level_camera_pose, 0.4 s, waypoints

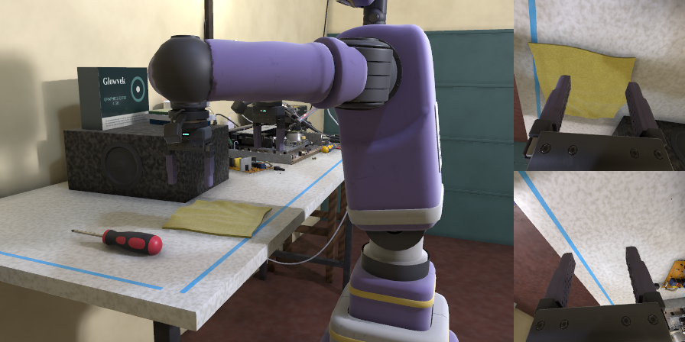R 29 178 1070, 0 100 0, -79 0 61, 54. L -118 192 784, 0 100 0, -97 0 25, 59. Camera 298, 0 22 98, 100 0 0
R507544518500600500421500561054 L471548446500600500403500525059

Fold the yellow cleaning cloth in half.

R487558487499600500403499525058 L478560451500600500403500526056
